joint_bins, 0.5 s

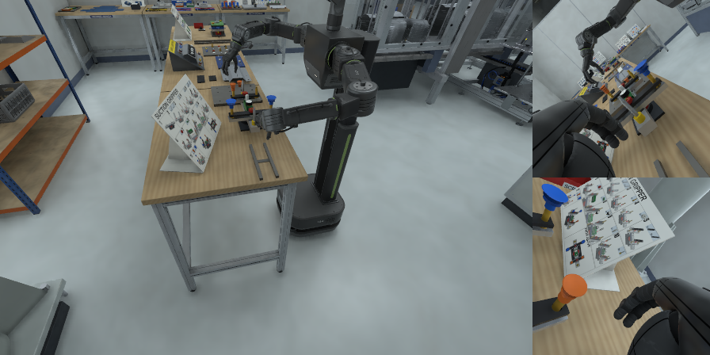R joints 87 69 -84 117 79 -57 20, 503 -231 1096, 0 1 -100, 86 51 0, 47, tips 13 9 104, 20 69 105, 5 69 105, -8 34 55, -18 32 50. L joints 82 77 -91 82 147 -81 -94, 445 355 1070, 0 -34 -94, -1 94 -34, 52, tips 13 -7 105, 20 -71 106, 6 -72 105, -9 -34 55, -18 -33 50. Torso joints 801. Base. Camera 655 1177 1595, -19 -71 -67, -97 24 2

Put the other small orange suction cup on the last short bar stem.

109 173 131 109 175 146 38 150 128 128 128 128 128 128 128 128 128 128 128 128 128 128 128 128 128 128 128 128 128 128 165 128 128 128 128 128 128 128 128 128 128 128 128 128 128 128 128 128 128 128
